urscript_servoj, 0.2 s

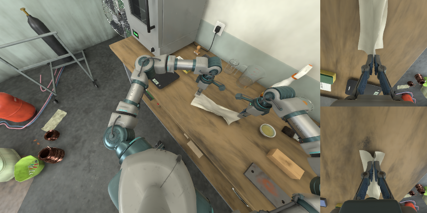R joints 116 29 -107 81 -72 86 -47, 573 -149 1016, 3 1 -100, -99 -11 -3, 3. L joints 109 29 -93 87 -80 93 -25, 547 118 1016, 4 0 -100, -99 -11 -3, 3. Torso joints 305. Base. Camera 84 42 1589, 34 31 -89, 66 -75 0
servoj([2.0284, 0.5018, -1.8629, 1.4191, -1.2487, 1.4989, -0.8236]) # right
rq_move(248) # right
servoj([1.8948, 0.5043, -1.6284, 1.5220, -1.3901, 1.6211, -0.4438]) # left
rq_move(247) # left
set_torso([0.305])
set_base([0.000, 0.000, 0.0000])

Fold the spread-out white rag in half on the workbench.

servoj([2.0650, 0.4581, -1.8535, 1.3241, -1.2667, 1.4922, -0.8720]) # right
rq_move(255) # right
servoj([1.9447, 0.4724, -1.6177, 1.4396, -1.4302, 1.6362, -0.4868]) # left
rq_move(239) # left
set_base([0.000, 0.000, 0.0002])
